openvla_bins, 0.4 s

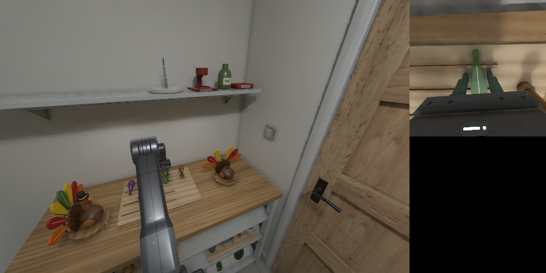R -295 288 994, 0 91 42, 90 -18 40, 43. Base. Camera 1569, 0 -91 -42

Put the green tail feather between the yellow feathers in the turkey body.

129 121 123 128 128 128 99 128 128 128
